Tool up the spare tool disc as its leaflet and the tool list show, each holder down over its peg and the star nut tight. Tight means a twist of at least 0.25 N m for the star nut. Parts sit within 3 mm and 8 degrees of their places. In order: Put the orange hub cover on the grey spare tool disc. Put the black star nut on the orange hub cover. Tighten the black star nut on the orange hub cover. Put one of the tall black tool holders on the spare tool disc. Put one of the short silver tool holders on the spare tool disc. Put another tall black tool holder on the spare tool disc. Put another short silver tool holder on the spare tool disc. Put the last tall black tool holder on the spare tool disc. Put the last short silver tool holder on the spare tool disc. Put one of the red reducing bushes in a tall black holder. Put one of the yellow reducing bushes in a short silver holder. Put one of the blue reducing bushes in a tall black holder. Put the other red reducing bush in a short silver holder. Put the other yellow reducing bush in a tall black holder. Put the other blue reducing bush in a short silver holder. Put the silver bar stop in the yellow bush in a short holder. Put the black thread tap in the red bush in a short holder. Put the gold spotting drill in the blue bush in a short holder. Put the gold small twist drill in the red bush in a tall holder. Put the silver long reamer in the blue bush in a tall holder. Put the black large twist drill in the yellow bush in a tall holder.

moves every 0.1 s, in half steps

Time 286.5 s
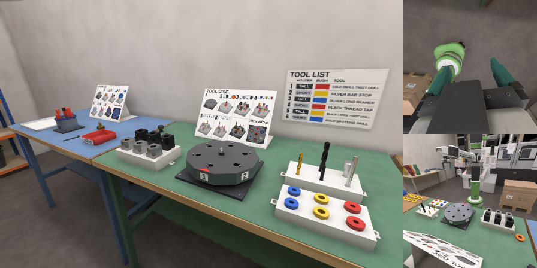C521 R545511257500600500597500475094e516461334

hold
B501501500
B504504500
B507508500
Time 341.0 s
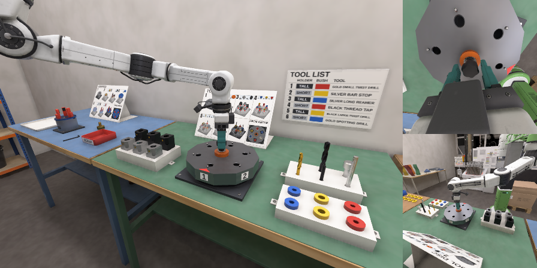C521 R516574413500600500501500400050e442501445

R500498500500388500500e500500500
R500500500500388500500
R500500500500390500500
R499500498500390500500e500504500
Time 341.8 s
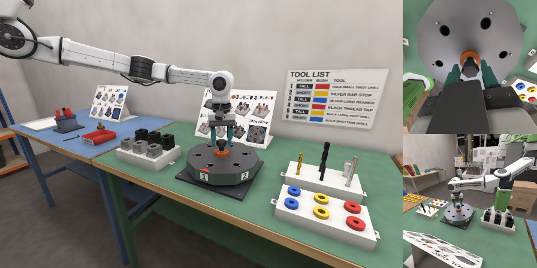C521 R516574413500600500599500511050e441503444

R500498500500414500500
R500500500500448500500
hold
hold
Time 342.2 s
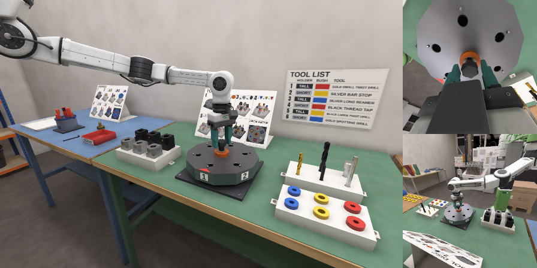C521 R517574413500600500587500550050e441503444

R499498498500502500460
R499498498500500500460
R500500500500500500460
hold
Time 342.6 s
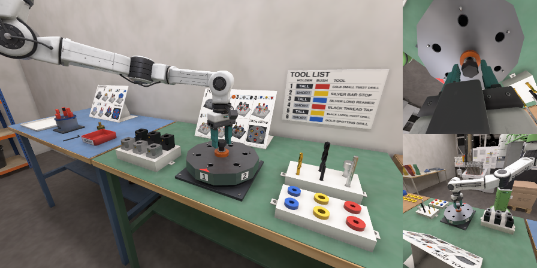C521 R516574413500600500587500550050e441503444

hold
R500498500500500500460
R500498500500500500464
hold
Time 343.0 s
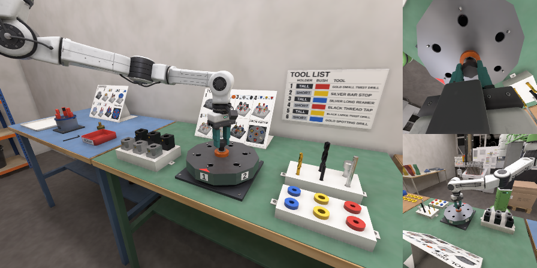C521 R516574413500600500587500549034e441503444

R500498500500504500500
R500498500500522500500e500492503
R500498500500546500500
R500498500500574500500
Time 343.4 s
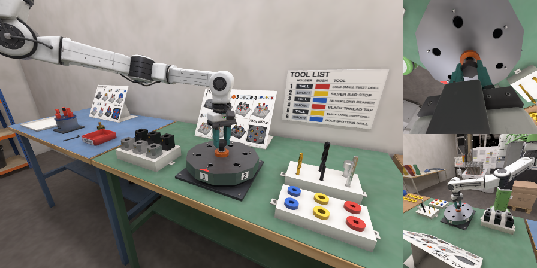C521 R516574413500600500594500534034e441503444

R500498500500596500500
R500498500500606500500e500492503
R500498500499608498500
R500498500500608500500
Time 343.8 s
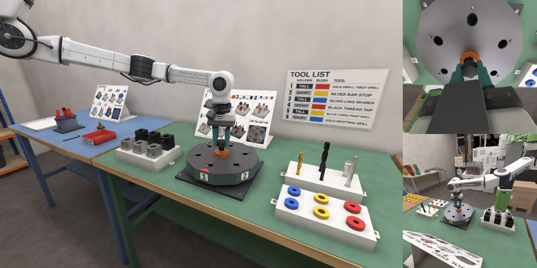C521 R516574413500600500591500460034e441502444

R500498500500608500500e501494502
R500498500500608500500
R500498500500608500500
R500498500500608500500e500496500
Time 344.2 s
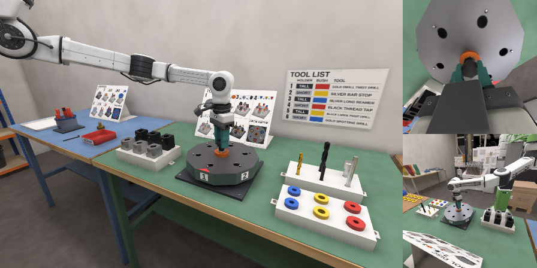C521 R516574413500600500534500406034e442501445

R500498500500608500500
R498498501498608501500e501492502
R498498501498608501500
R500498500500610500500
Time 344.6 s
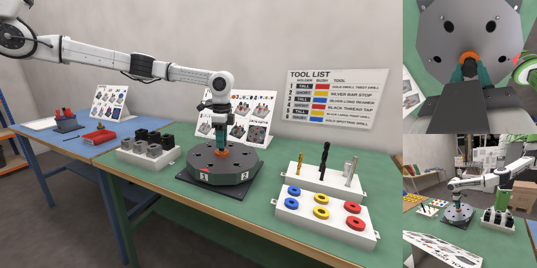C521 R516574413500600500455500411034e442500445

R500498500500608500500e504492499
R500498500500608500500
R498498501500608500500
R498498501500608500500
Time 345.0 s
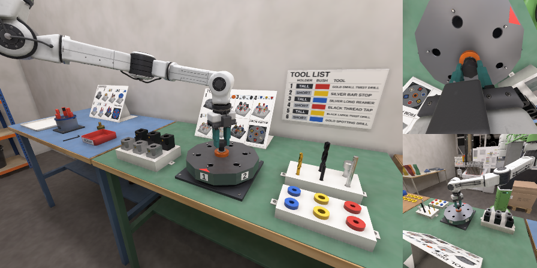C521 R516574413500600500404500472034e442499445

R498498501500604500500
R500498500500586500500e503490500
R500498500500564500500
R500498500500546500500
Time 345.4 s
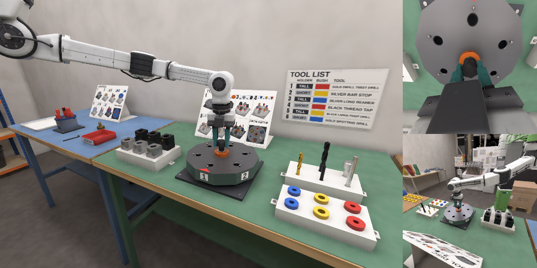C521 R516574413500600500406500534034e442498445

R498498501500534500500
R498498501500530500500
R500498500500530500500
R500498500500530500500
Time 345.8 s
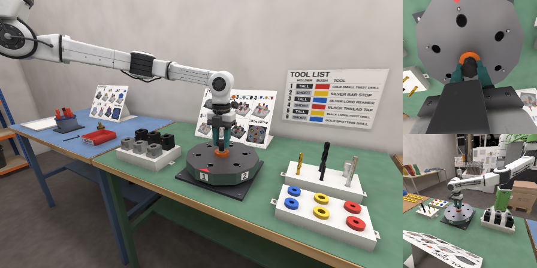C521 R516574413500600500416500555034e442499445

R500498500500528500500
R500498500500520500500
hold
hold
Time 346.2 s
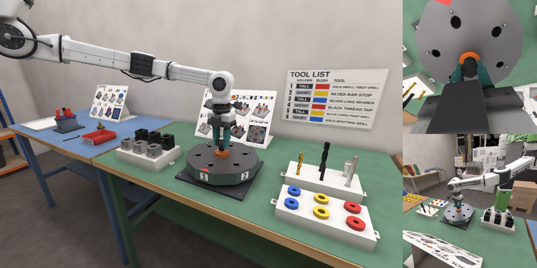C521 R516574413500600500423500564034e442499445

R500498500500504500516
hold
hold
hold
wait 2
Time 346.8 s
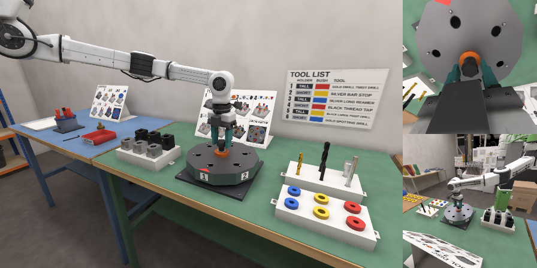C521 R517574413500600500424500565050e442499445

R498496501
R498474501
R500450500
R499444498
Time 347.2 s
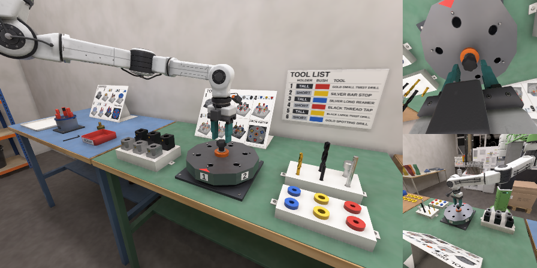C521 R517567413500600500424500565050e442496446

R499456498
R500474500
hold
hold
hold
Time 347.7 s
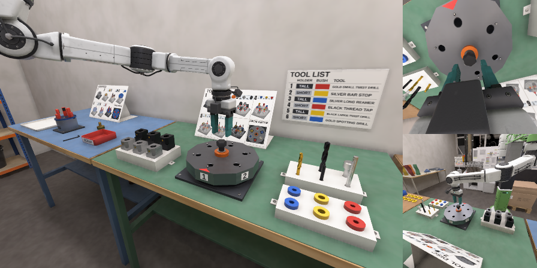C521 R516563413500600500424500565050e442493448

hold
hold
R499500498
hold
hold
R500500500
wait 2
B499499501
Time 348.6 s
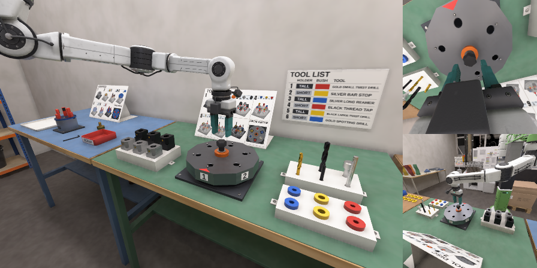C521 R516563413500600500424500565050e442493447

B497497502
B495493505
B492489508
B488486510
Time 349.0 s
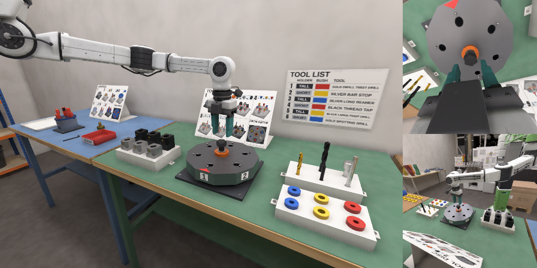C521 R517563413500600500423500564050e443493446

B485483512
B483480515
B481477517
B479474519
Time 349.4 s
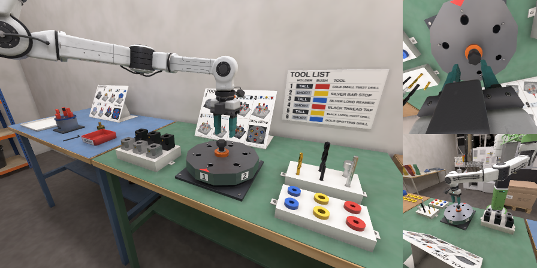C521 R520563411500600500420500561050e444493441

B476471521
B474468522
B473466523
B472465525
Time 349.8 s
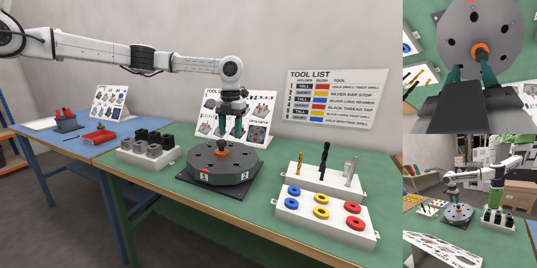C521 R524563409500600500417500556050e446493433

B471464526
B470463526
B470462527
B470462527
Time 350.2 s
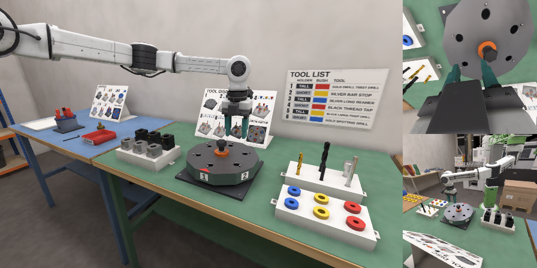C521 R530563407500600500412500548050e450493425

B469463527
B470463527
B471464526
B472465525
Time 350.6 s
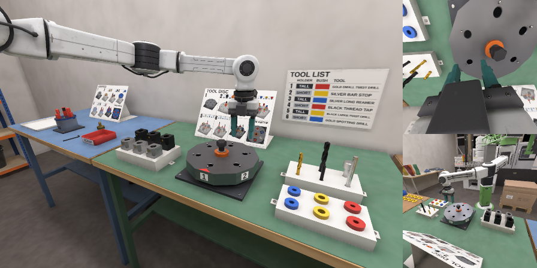C521 R535563405500600500409500540050e454493417

B473466523
R500500500 B474469522
B476471521
B479473519
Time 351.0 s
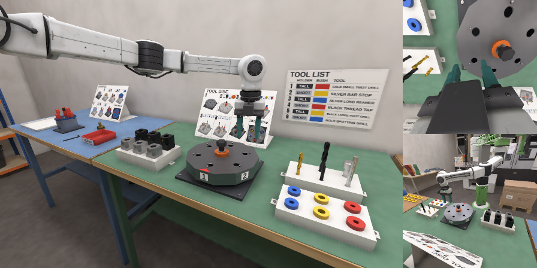C521 R540563404500600500406500534050e458493410

B481476517
B483480515
B485483512
B488486510
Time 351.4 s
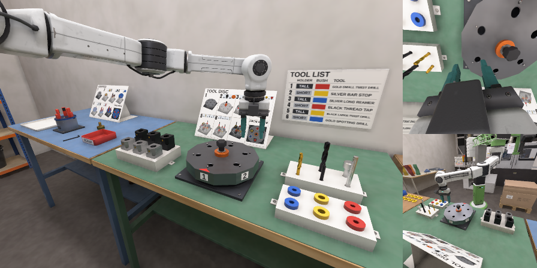C521 R543563403500600500404500529050e461493406

B492489508
B494493505
hold
hold
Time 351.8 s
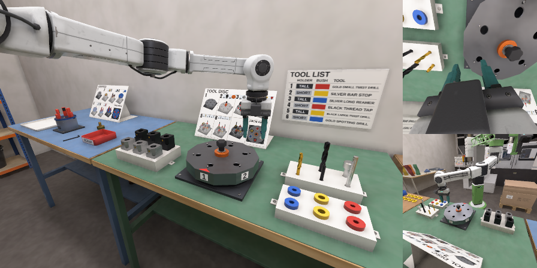C521 R545563403500600500404500528050e463493404

hold
hold
hold
hold
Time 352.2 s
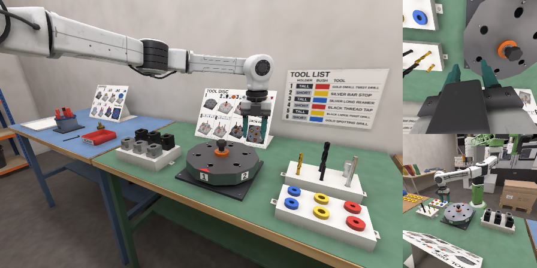C521 R544563403500600500404500528050e463493404

R487480505
R469460514500502500513
R442460530500506500500
R418472542500508500500
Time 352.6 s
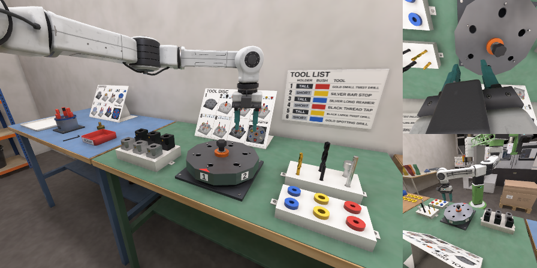C521 R535556408500600500405500531050e455491410

R403486548500508500500e405492556
R401496549498508501500
R401502549498510501500
R399506549501510502500
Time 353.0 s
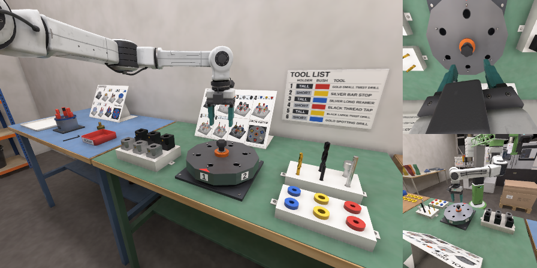C521 R514555419501600500407501537063e434491421

R399510549501508502500e403502525
R401512549498508501500e402500520
R402514551498508501500
R401516549501510502500
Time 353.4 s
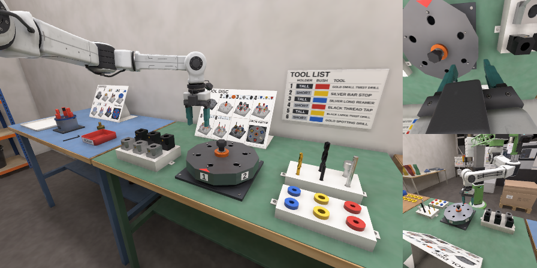C521 R492558429500600500410500543063e412491425

R403516548501510502500
R403518548500508500500e410506497
R403524548500508500500e411504492
R405526548500508500500e418506488
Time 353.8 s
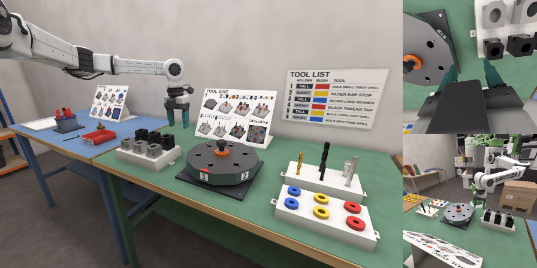C521 R471563440501600500413500549063e393493424

R412532544498508501500e430512485
R425538536500506500500
R452538523501504502500
R476534512
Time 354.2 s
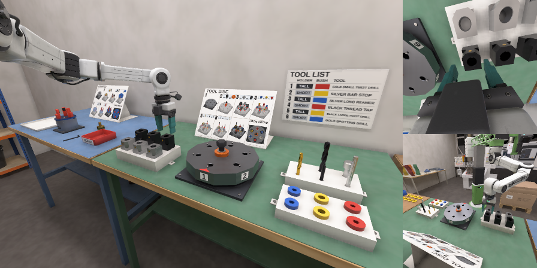C521 R458571446500600500415500553063e381496421

R493520504
hold
hold
R500500500
R500502500
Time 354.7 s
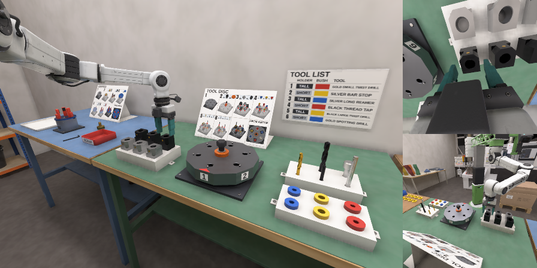C521 R457573447500600500415500552063e380498421

R500516500
R500532500
R500536500
R500528500
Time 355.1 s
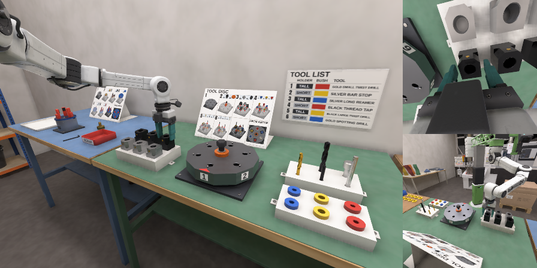C521 R457579447500600500415500552063e381501420

R501514498
hold
R500500500
R500500500500500500460
R500500500500500500460
R500498500500500500460
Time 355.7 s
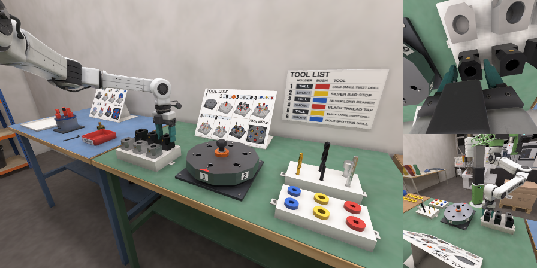C521 R457580447500600500415500552063e381502420

hold
R500498500500500500460
R500498500500500500460
R500500500500500500490
R500500500500500500490
R500496500500500500490
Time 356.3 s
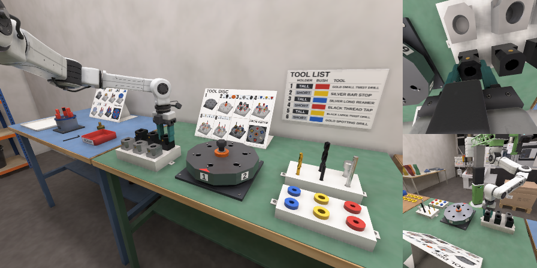C521 R457580447500600500415500552048e381502420

R500474500
R500448500e491468506
R502426499e490454509
R503416497e492456508
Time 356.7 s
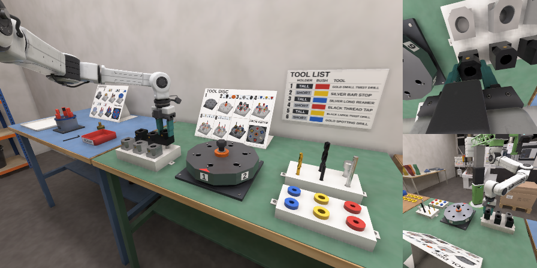C521 R457572447500600500415500552048e380497421

R516420483e500462508
R532432465e513468509
R551450443e530478511
R562460428e547486513
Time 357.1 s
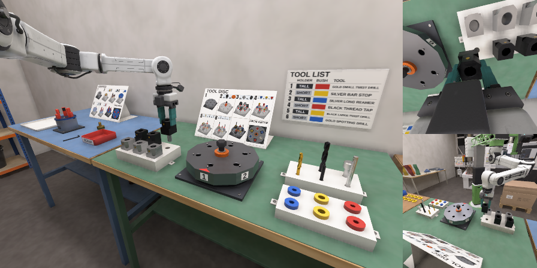C521 R463559440500600500415500552048e383491423

R570470422e555490512
R570474422e561490511
R570480420e569492509
R569484418e572498506
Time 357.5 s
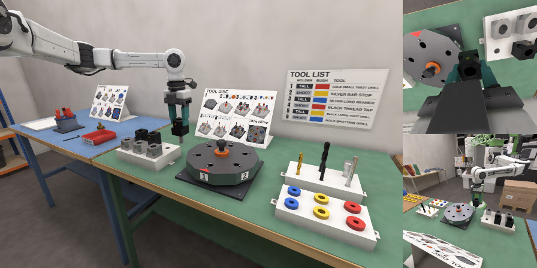C521 R476555425500600500415500552048e396490425

R570486420e575500503
R570488420e581498500
R570494420e583500495
R568500420e586510488
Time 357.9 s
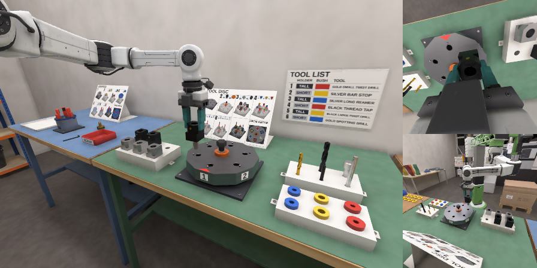C521 R494554405500600500415500552048e414490425

R560512430e576516484
R549524444e562518484
R529530468e536518488
R511526487e513514495
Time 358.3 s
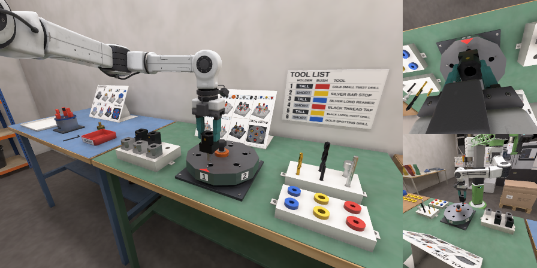C521 R504560393500600500415500552048e427495422

R501514498e503510497
hold
hold
hold
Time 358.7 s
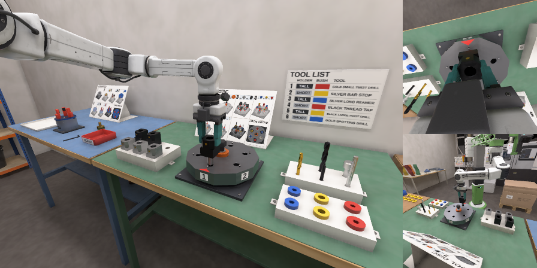C521 R505562393500600500415500552048e428496421

R498500501
R500510500
R500520500
R500528500e499510498
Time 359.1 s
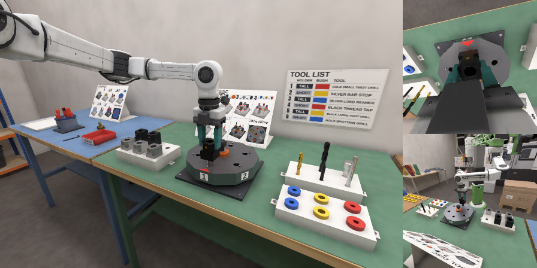C521 R505567393500600500415500552048e427498421

R500532500e499516496
R500524500e501514496
R500516500e499508498
R500516500502500499515e500502500
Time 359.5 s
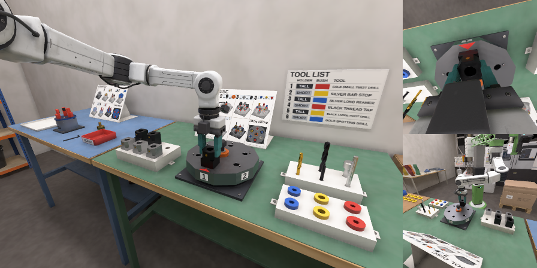C521 R505573393500600500415500552048e428502420

R500508500
hold
hold
hold
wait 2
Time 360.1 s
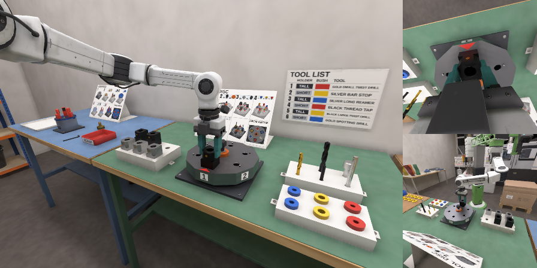C521 R505573393500600500415500552049e428501420

hold
hold
hold
hold
hold
